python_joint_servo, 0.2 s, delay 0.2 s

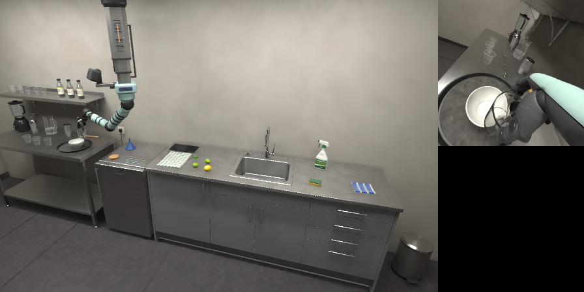R joints 48 40 75 1 -77 13, 487 -504 192, 12 8 -99, 51 -86 -1, 70, tips 15 4 125, 24 89 125, 5 90 125, -12 43 56, -28 40 51. Torso joints 419. Base. Camera 45 2501 1172, -32 -86 -40, -94 34 1
arm.servo_j([0.832, 0.706, 1.301, 0.022, -1.352, 0.231])
arm.gripper.move(0.070)
arm.move_thumb(0.015, 0.004, 0.125)
arm.move_index(0.024, 0.089, 0.125)
arm.move_middle(0.005, 0.090, 0.125)
arm.move_ring(-0.012, 0.043, 0.056)
arm.move_little(-0.028, 0.040, 0.051)
torso.move(0.419)
base.move(0.000, 0.000, 0.000)

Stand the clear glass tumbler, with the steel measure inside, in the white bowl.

arm.servo_j([0.789, 0.876, 0.876, 0.004, -1.085, 0.241])
arm.gripper.move(0.056)
arm.move_thumb(0.018, 0.036, 0.121)
arm.move_index(0.024, 0.073, 0.125)
arm.move_middle(0.004, 0.074, 0.123)
